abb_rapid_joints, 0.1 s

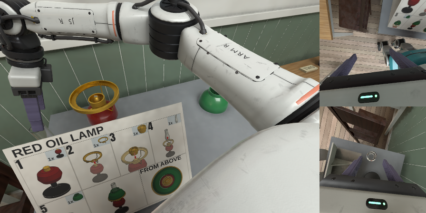R joints 100 4 -95 55 -70 75 150, 575 60 1027, 6 32 -94, 98 -17 0, 79. L joints 25 112 17 138 -44 100 -129, 211 307 1133, 0 0 -100, 0 -100 0, 128. Torso joints 381. Base. Head -37 45. Camera 135 -49 1352, 57 -42 -71, -60 -80 0
T_ROB_R: MoveAbsJ [99.9,4.2,-95.0,55.5,-70.1,75.4,150.0], vmax, fine, tool0;
T_ROB_R: g_MoveTo 79.5;
T_ROB_L: MoveAbsJ [25.0,112.3,17.0,138.3,-43.6,100.1,-129.0], vmax, fine, tool0;
T_ROB_L: g_MoveTo 128.0;
Set_torso [380.7];
Set_base [0.0,0.0,0.0];
Set_head [-36.9,45.0];

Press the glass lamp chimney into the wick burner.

T_ROB_R: MoveAbsJ [98.5,4.1,-95.3,56.0,-70.7,73.3,149.9], vmax, fine, tool0;
T_ROB_L: MoveAbsJ [25.2,112.2,16.9,138.3,-43.6,100.2,-129.0], vmax, fine, tool0;
Set_base [-0.1,0.0,0.0];
